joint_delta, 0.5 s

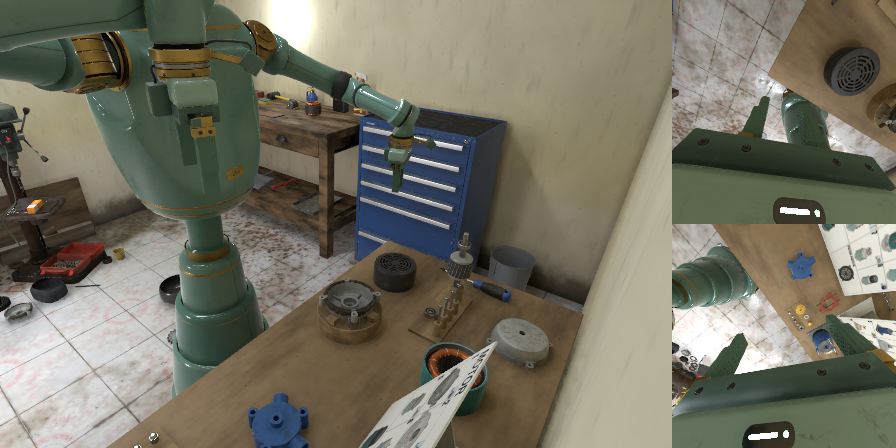R joints 112 64 -97 109 144 -121 26, 402 -329 489, 0 0 -100, 87 -49 0, 110. L joints 44 58 -55 93 98 -101 70, 428 381 223, 0 0 -100, 18 -98 0, 40. Torso joints 518. Base. Camera 813 -678 676, -43 77 -47, 87 50 1

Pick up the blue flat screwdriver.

R500503500501500500498500 L501500499504500498505500 B573600340
